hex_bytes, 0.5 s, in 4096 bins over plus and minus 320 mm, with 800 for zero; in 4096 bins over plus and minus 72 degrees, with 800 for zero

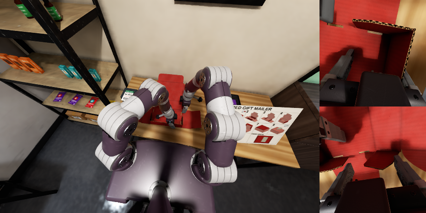R 192 716 454, 0 100 3, 12 -3 99, 94. L 112 784 348, 34 94 -2, -13 3 -99, 83. Base. Camera 802, 0 85 53, 100 0 0

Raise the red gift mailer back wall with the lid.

8026F97F68008008000488008027FF8008008001C6800800800
